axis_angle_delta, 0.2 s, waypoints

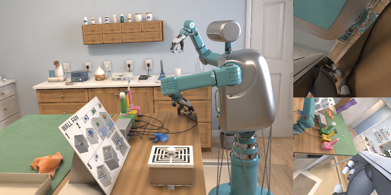R 460 -360 372, 12 -12 -99, 71 71 0, 16, tips 17 25 107, 17 69 108, 6 44 74. L 370 -70 0, 16 -31 -94, 90 45 0, 14, tips 17 -27 107, 17 -67 108, 7 -44 74. Base. Camera 115 1694 580, 27 -93 -25, -96 -26 -5

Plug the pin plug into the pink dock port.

right position: 0.0 0.0 0.0; thumb: 0.0 0.0 0.0; index: 0.0 0.0 0.0; middle: 0.0 0.0 0.0
left position: 0.0 0.0 -0.2; gripper: 1.4; thumb: 0.0 0.0 0.0; index: 0.0 0.0 0.0; middle: 0.0 0.0 -0.1
base: 0.0 0.0 0.0
